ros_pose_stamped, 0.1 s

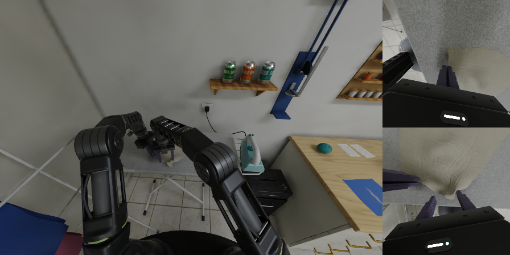R 500 188 932, 0 0 -100, 28 -96 0, 61. L 541 284 910, -14 -26 -95, 94 -33 -5, 3. Camera 58 8 1560, 76 6 -65, 8 -100 0
right_pose: {position: {x: 0.5004, y: 0.1878, z: 0.9323}, orientation: {x: 0.990, y: 0.141, z: 0.000, w: 0.000}}
right_gripper: {position: 0.0608}
left_pose: {position: {x: 0.5406, y: 0.2837, z: 0.9103}, orientation: {x: 0.805, y: 0.574, z: -0.135, w: 0.066}}
left_gripper: {position: 0.0032}

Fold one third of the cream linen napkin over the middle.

right_pose: {position: {x: 0.5005, y: 0.1877, z: 0.9324}, orientation: {x: 0.933, y: 0.360, z: 0.000, w: 0.000}}
left_pose: {position: {x: 0.5398, y: 0.2837, z: 0.9084}, orientation: {x: 0.805, y: 0.574, z: -0.137, w: 0.064}}
left_gripper: {position: 0.0000}
